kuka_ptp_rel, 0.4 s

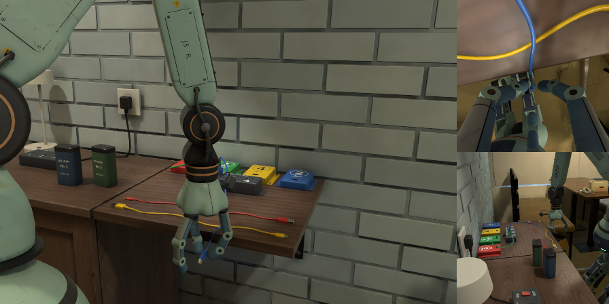R joints 38 26 136 28 12 75, 229 -211 779, -1 0 -100, -77 -63 1, 45, tips 0 -17 147, 15 9 146, -49 28 147. Torso joints 229. Base. Camera -418 -411 1159, 94 22 -26, 23 -97 1

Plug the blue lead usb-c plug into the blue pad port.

GRIP(40.3)
SET_thumb({thumb_x 0.0, thumb_y 4.3, thumb_z 0.1})
SET_index({index_x -2.5, index_y -1.4, index_z 0.1})
